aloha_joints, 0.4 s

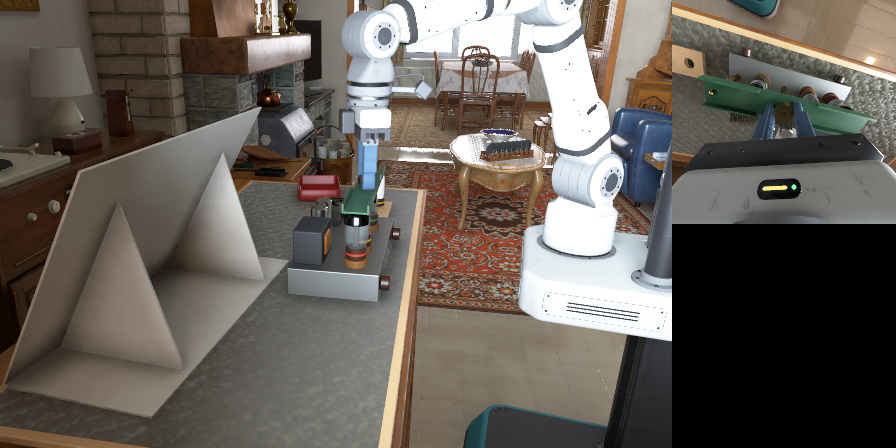R joints -48 23 83 0 74 20, 437 412 1091, 1 0 -100, -47 88 -1, 27. Torso joints 455. Camera 201 1258 1333, 30 -89 -34, -95 -32 0
[-0.833, 0.398, 1.450, -0.008, 1.287, 0.342, 0.24, 0.455]

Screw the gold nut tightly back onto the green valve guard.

[-0.835, 0.398, 1.450, -0.010, 1.295, 1.316, 0.16, 0.455]
